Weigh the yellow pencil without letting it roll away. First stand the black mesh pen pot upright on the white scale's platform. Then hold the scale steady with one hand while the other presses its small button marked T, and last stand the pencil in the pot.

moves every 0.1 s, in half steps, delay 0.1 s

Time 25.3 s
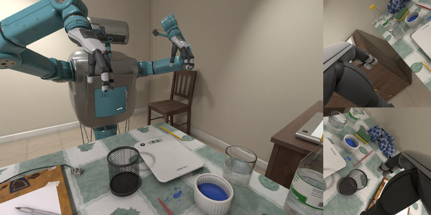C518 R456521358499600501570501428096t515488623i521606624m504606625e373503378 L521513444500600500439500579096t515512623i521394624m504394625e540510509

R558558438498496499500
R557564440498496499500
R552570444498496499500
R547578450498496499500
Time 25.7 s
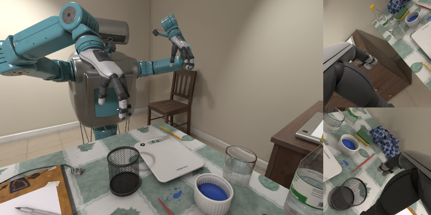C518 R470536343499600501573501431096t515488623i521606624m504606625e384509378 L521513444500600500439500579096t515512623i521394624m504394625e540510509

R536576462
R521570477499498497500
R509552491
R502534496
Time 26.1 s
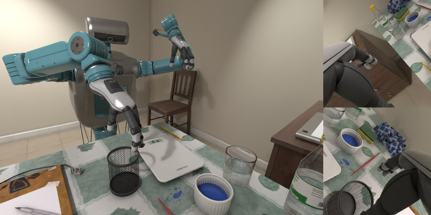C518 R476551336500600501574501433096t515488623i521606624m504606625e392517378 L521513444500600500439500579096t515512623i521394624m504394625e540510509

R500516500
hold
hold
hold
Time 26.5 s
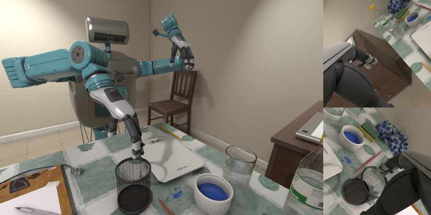C518 R476554336500600500574500433096t515488623i521606624m504606625e391519378 L521513444500600500439500579096t515512623i521394624m504394625e540510509

R501500498
R506500492
R515502481
R526502464
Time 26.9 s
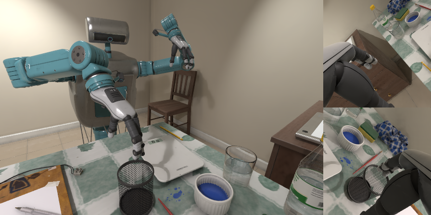C518 R477554335500600500574500433096t515488623i521606624m504606625e392519378 L521513444500600500439500579096t515512623i521394624m504394625e540510509

R535506451
R532524456
R525544470
R511556483
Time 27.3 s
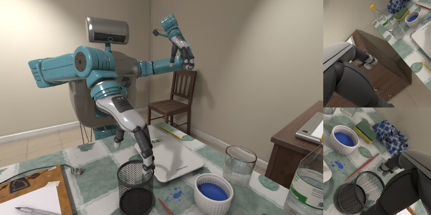C518 R484558326500600501574501433096t515488623i521606624m504606625e406519383 L521513444500600500439500579096t515512623i521394624m504394625e540510509

R504558493
R499546497
R500532500
R500516500
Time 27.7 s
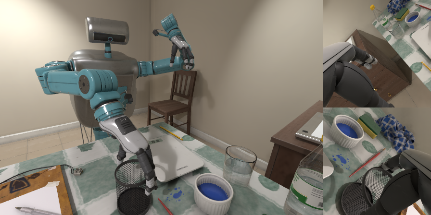C518 R485568325500600500574500433096t515488623i521606624m504606625e409525385 L521513444500600500439500579096t515512623i521394624m504394625e540510509

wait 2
Rt500502501m500497500
Rt500508501m500492500
Rt500511501m500488500
Rt500512500m500488500
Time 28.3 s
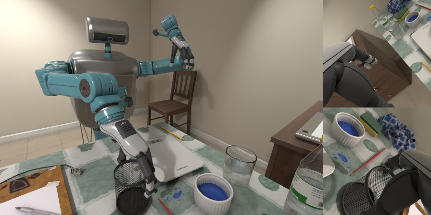C518 R485570325500600500574500433096t515491624i521606624m504603625e409526384 L521513444500600500439500579096t515512623i521394624m504394625e540510509

Rt500512500m500488500
Rt500502500i500497501m500499500
Rt500506501i500492503m500499500
Rt500510501i500489503m500497500
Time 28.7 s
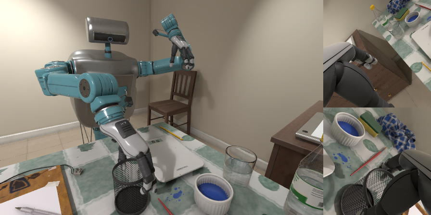C518 R485570325500600500574500433081t515503624i521605624m504592625e409526384 L521513444500600500439500579096t515512623i521394624m504394625e540510509

Rt500512500i500491502
Rm500495500
Rt500511500i499499500
hold
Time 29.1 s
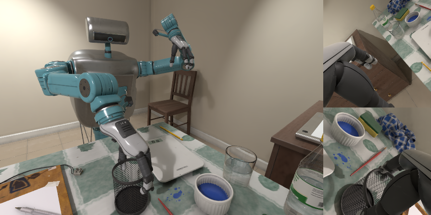C518 R485570325500600500574500433075t515503625i521596627m504591625e409526384 L521513444500600500439500579096t515512623i521394624m504394625e540510509

Rm500497500
R500498500
R500492500
R500482500
R501462503
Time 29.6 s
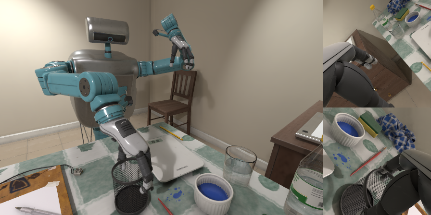C518 R485569325500600500574500433075t515503624i521596627m504591625e409525384 L521513443500600500439500579096t515512623i521394624m504394625e540510509

R504444509500502500500
R518436530500510500500
R532440551500516500500
R545462569500522500500
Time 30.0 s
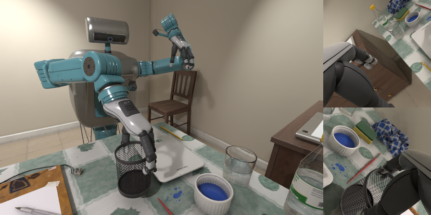C518 R487558329500600500571500429075t515503624i521596627m504591625e409520385 L521513444500600500439500579096t515512623i521394624m504394625e540510509

R553486578500526500500
R555500584500526500500
R554502586500526500500
R552504585502526501500
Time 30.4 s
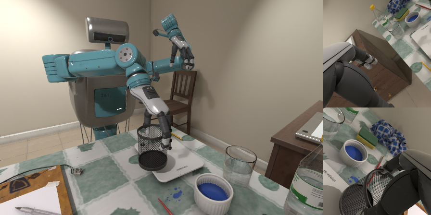C518 R498555346501600500557500418075t515503624i521596627m504591625e413516388 L521513443500600500439500579096t515512623i521394624m504394625e540510509

R550506581502526501500
R540520565500520500500
R528532545500514500500
R513534523
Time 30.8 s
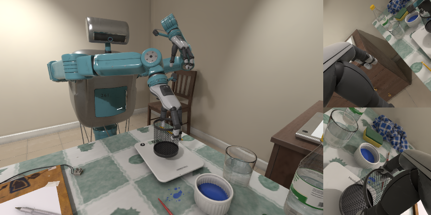C518 R507557360500600500544500410075t515503624i520596627m504591626e424516396 L521513444500600500439500579096t515512623i521394624m504394625e540510509

R505524507500502500500t501512501i501501500
R502512501
R502504501
hold
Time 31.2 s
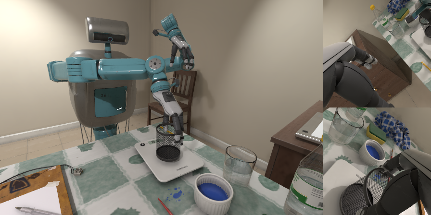C518 R509562363500600500540500409075t516505625i521598627m504592626e426518397 L521513444500600500439500579096t515512623i521394624m504394625e540510509

Rt499509500i500497501m500494500
hold
R500504500
R500508500
R497510501
R497510501
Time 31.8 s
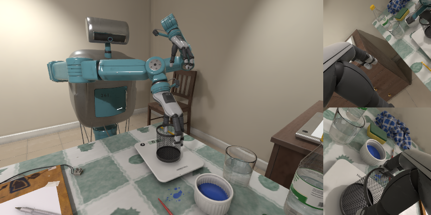C518 R509563363500600501541500409074t515505625i521597627m504593626e426519397 L521513444500600500439500579096t515512623i521394624m504394625e540510509

R498512499
R500512500
R500512500
R500500500
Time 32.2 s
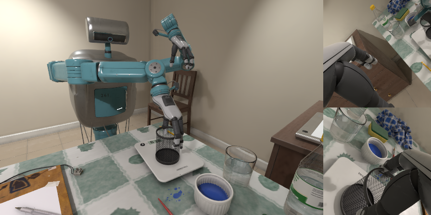C518 R508565363500600500541500409074t515505625i522597627m503593626e425520397 L521513444500600500439500579096t515512623i521394624m504394625e540510509

R500498500
hold
hold
hold
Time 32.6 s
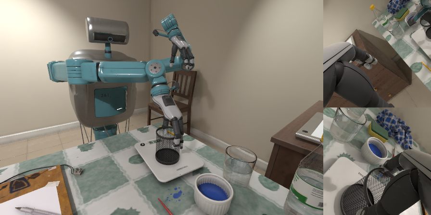C518 R508565363500600501541500409074t515505625i522597627m503593626e425520397 L521513443500600500439500579096t515512623i521394624m504394625e540510509

hold
Rt500507500i499499500m501495500 L499504497500504500500t500498501i500502501m500502500
Rt500503500m500498500 L499508493500508500500t500493501i500507501m500508500e502498510
Rt500499500i500501500m500501500 L499512486500514500500t500489501i500511501m500512500e503496515
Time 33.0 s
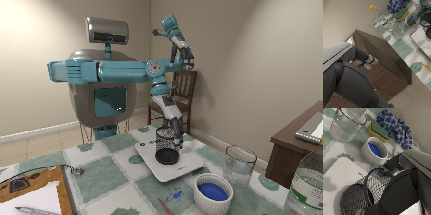C518 R508565363500600501541500409074t515505625i522597627m503593626e425520397 L521513443500600500439500579096t515512623i521394624m504394625e540511509

Rt500499500i501502500m500501500 L500516479500522500500t500488500i500513500m500512500e502496517
Rt500498500i501502499m500502500 L499526472500528500500t500488500i500511500m500512500e504506514
Rt500498500i500501500m500503500 L496530469500534500500t500488500i500511500m500512500
Rt500494500i500503499m500506500 L498536465500536500500t500486500i500512500m500512500
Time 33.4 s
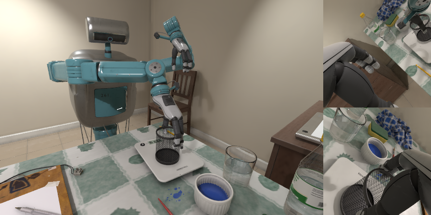C518 R508565363500600500541500409078t515503625i522598627m503594626e425519397 L520517439500600500452500588073t515498624i521410625m504408625e540510512

Rt500486498i500507498m500511500 L500534462500538500500t500487500i500511500m500512500
R497490501t500484497i500507498 L498532465500538500500t500489500i500512500m500512500
R497478501t500490498i499506498 L496532466499536502500t500491500i500512500m500512500
R500460500t500497500 L496536464499536502500t500491500i500512500m500512500
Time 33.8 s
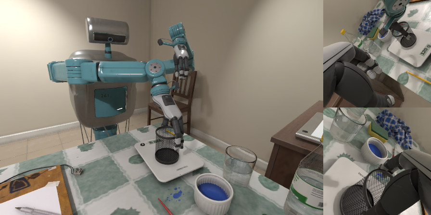C518 R508565364500600500541500409096t515490624i522602625m503604626e425519397 L520524431501600501478499598044t515482624i521424626m504424625e541516509

R500442500i500502499 L496536464500538500500t500491500i500511500m500512500
R492430507500502500500 L495538463500538500500t500490500i500506500m500505500
R482432517 L492540460500536500500t500500499i500502500
R455458533500506500500m501501500 L495542459500536500500t501491498i500508498m500504499
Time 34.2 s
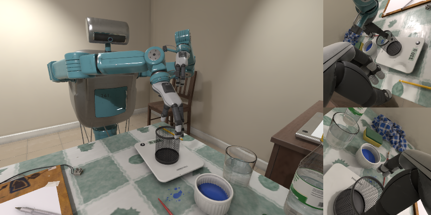C518 R508553364500600500540500408096t515487623i521602625m503606626e425514398 L519532424500600501506499600019t515472624i521437626m504437626e541522505

R429486544500508500500 L495544459500536500500t500499500i500502500m500503500
R414504551500510500500 L490546459498536499500t500498501m500502500
R413512553501510503500 L487550457498536499500t499500500i500499500m500501500
R428536546501510503500 L484556453500536500500t501487496i499508497m500505498
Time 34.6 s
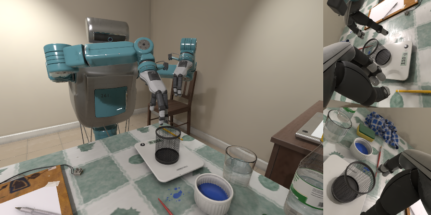C518 R495548372501600500535499407096t515487623i521602626m504607626e412509389 L518542415501600501532499595013t516468624i521441625m504440625e539527498

R446564533 L481562447500536500500t500499500i500499500m500499500
R469578520504504502500 L474568443500536500500m500498500
R488574510 L467572444500532500500m500497501
R498556504 L467566451500524500500
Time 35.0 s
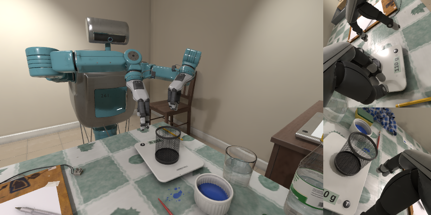C518 R483559380501600500531499405096t515487623i521602626m504607626e404513383 L514555404500600501556499583009t516465623i521441625m504440625e533533487

R502534501 L472558460499516497500
R500516500 L481540472499508497500
L489526483498504499500
hold
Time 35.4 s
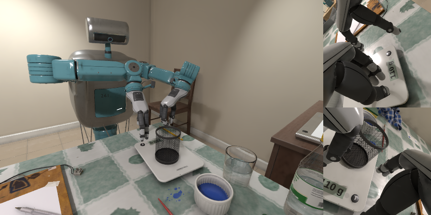C518 R482567380500600500531500405096t515487623i521602626m504607626e404517382 L508567395501600502567498575013t515467624i521440625m504439625e527538478

L498504499
L500500500
hold
hold
Rt514508502i500506498m500502499
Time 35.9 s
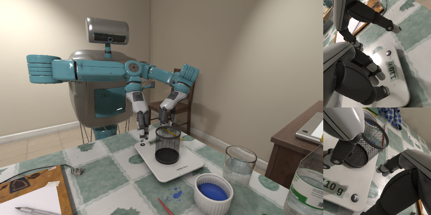C518 R482568380500600501531500405096t515487623i521602626m504607626e404517382 L507568394501600501567499574013t515467624i521440625m504439625e526539478

Rt543534499i502523489m500512497
Rt559564483i504533481m500531489
Rt543586462i505535474m500535485
Rt499586453i504521481m500531481
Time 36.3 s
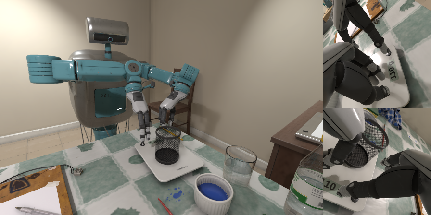C518 R482568380500600501531500405089t558517622i523621617m504621622e404517382 L507568394501600501567499574013t515467624i521440625m504439625e526539478

Rm500516488
Rt482526484m500508492
Rt493505498i497493507m500497503
Rt497489508i491463526m499459521
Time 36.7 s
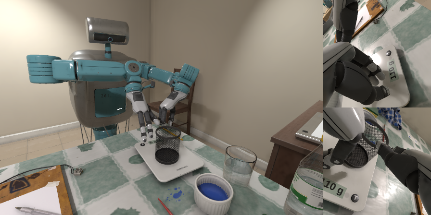C518 R482568380500600501531500405030t560601576i527642598m504651604e404517382 L507568394501600501567499574013t515467624i521440625m504439625e526539478

Rt490474512i490429529m500411509
Rt479461508i494421517m502404471
Rt467455496i499442502m503437450
Rt475467494m502479462
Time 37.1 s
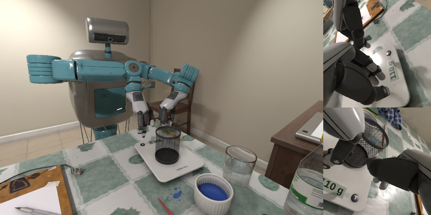C518 R482568380500600501531500405000t548578588i516578629m504565614e404517382 L507568394501600501567499574013t515467624i521440625m504439625e526539478

Rt484481494
Rt494494498m500499496
R500502500t498498498i500497499
R502510501t498499499i500497499 L500510500
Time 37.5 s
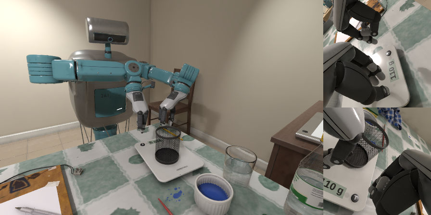C518 R482568380500600500531500405000t523546582i517550625m506544575e404517382 L507568394501600501567499574013t515467624i521440625m504439625e526539478

R502520501m500500499 L500522500
R503536499t499499499 L501538498
R504546500 L501550498
R504542500 L500548500e497516505
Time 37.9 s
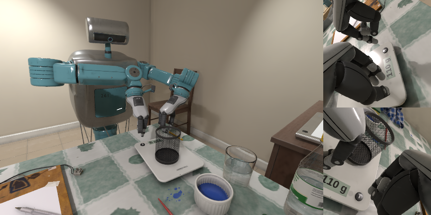C518 R483573380500600501530501405000t521544580i517548624m506544574e405519382 L507574394501600501567499574013t515467624i521440625m504439625e526541478

R500530500 L499534502
R499514502 L499516502500500500500
L500508500
hold
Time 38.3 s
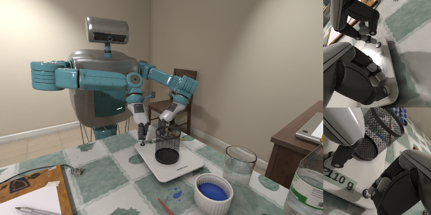C518 R483578380500600501531500405000t521544580i517548624m506544574e405522383 L507580394501600501567498574013t515467624i521440625m504439625e525544479

hold
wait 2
L500500500
L500502500
L500506500
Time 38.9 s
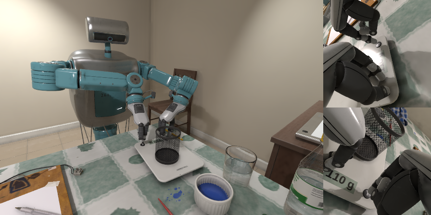C518 R483579380500600501531500405000t521544580i517548624m506544574e405522383 L507580394501600501567498574013t515467624i521440625m504439625e525544479

L500508500
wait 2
R500502500 L502508501
R500506500
R500508500
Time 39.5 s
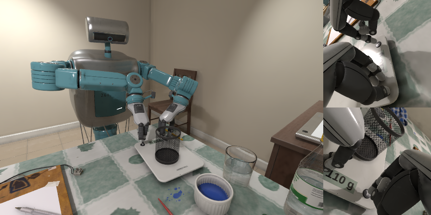C518 R483578380500600500531500405000t521544580i517548624m506544574e405522383 L507581394501600501567499574013t515467624i521440625m504439625e525544479

R501508498 Lt499500500
R501508498 Li500499501
R500510500
R500510500 Li500498501
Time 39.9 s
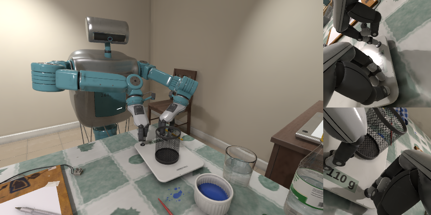C518 R483580380500600500531500405000t521544580i517548624m506544574e405523383 L507581394501600501567499574012t515467624i521440625m504439625e525544479

R500510500
R500512500
R500500500i500501500
hold
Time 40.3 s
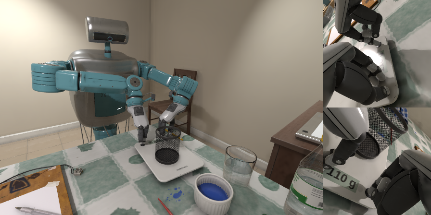C518 R483581380501600500530500405000t521544580i517547624m506544574e405524383 L507581394501600500567499574013t515467624i521440625m504439625e525544479

Ri500499500
Ri500500501 Lt501500500i500497500
hold
hold
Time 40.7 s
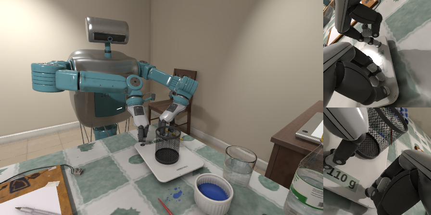C518 R483581380500600500531500405000t521544580i517547624m506544574e405524383 L507581394501600500567499574013t515467624i521440625m504439625e525544479

R500496500i500502500 Li501497501
R499488502
R500480500
R498476499i499502501
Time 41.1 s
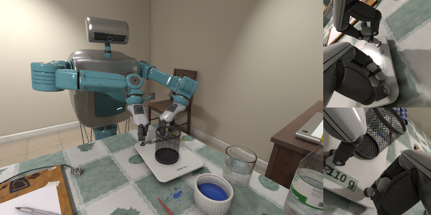C518 R483579381500600501531500405000t521544580i518546624m506544574e405523383 L507581394501600501567499574013t515467624i522439625m504439625e525544479

R500484500i499502501 Li500497501
hold
hold
R501500498 Lt500500501
L500506500i500497501
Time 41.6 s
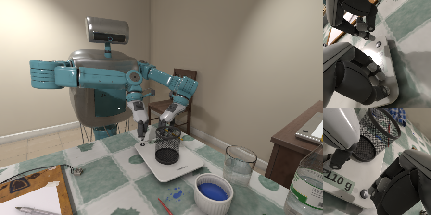C518 R483576381500600500531500405000t521544580i517547624m506544574e405521383 L507581394501600500567499574013t515467624i521440625m504439625e525544479

R500492500 L499500502
R500480500 L499490502
R500462500 L503470504
R499444502 L508452506500502500500t500500499i500501500
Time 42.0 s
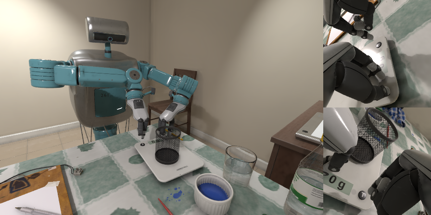C518 R483574380500600501531500405000t521544580i517547624m506544574e405520383 L507580394501600501567498574014t515467625i521437626m504439625e525544479

R496426500 L523450521499510502500i500502499
R489412494500498500500 L539458537499518502500
R469412486500494500500 L543476543499520502500i500502500
R447422481500492500500 L538494539500518500500
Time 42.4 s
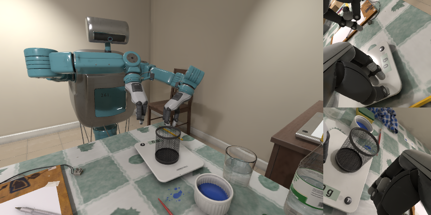C518 R481557380501600500532500405000t521544580i517547624m506544574e403513383 L513569399501600500573500568013t515467624i521439625m504439625e528540481

R426442472500488500500 L528504528502512501500
R414462466499486502500 L519504519502508501500
R409472463499486502500 L506502510500504500500
R411474464502486501500 L503500504
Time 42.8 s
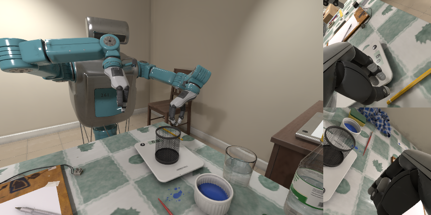C518 R465546373501600500540499408000t521544580i517547624m506544574e387507379 L518570405500600500579500562012t515467624i521440626m504439625e530540485

R411476466502484501500
R413478467502484501500
R425480471500488500500
R442482476500490500500
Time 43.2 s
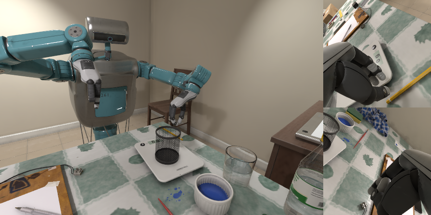C518 R448541367501600500549500413000t521544580i517547624m506544574e365509377 L518570405500600500579500561012t515467624i521440626m504439625e531540485

R461488484
R476494490501496503500
R488498496
R496498498500500500500
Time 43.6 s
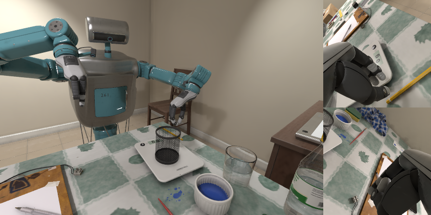C518 R439538363500600500554500416000t521544580i517547624m506544574e355510379 L518570405500600500579500561012t515467624i521440626m504439625e531540485

R500500500
hold
Li500499500
Lt500505501i500493501m500503498
Lt499518503i498478503m501514485
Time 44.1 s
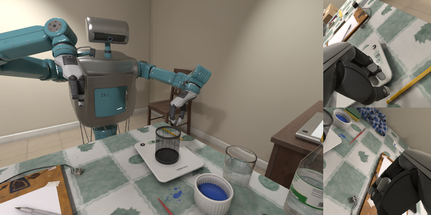C518 R438538363500600500554500416000t521544580i517547624m506544574e354510379 L518570405500600500579500561012t515467624i521440626m504439625e531540485

Lt500534501i497465500m501519466
Lt500537498i495464496m501513457
Lt501529496i496476495m501503466
Li497488497
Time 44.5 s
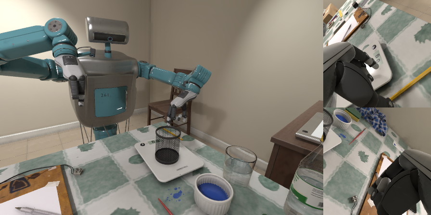C518 R439538363500600500554500416000t521544580i517547624m506544574e355510379 L518570405500600500579500561057t515502625i518401626m505459585e531540485

hold
hold
hold
L499506502t500492502i500503501
L495512504t500486502i500508502
